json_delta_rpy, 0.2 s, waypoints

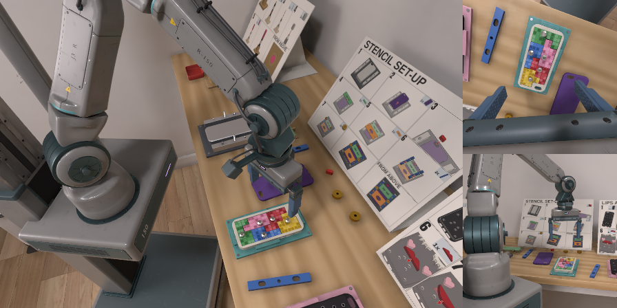R 486 -8 137, 0 0 -100, -72 70 0, 110. Camera 504 -362 644, -18 66 -73, 98 14 -11

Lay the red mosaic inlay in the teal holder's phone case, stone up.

{"arm": {"position": {"x": -0.1, "y": -0.8, "z": 6.1}, "rotation": {"roll": 0.0, "pitch": 0.1, "yaw": 0.0}}}
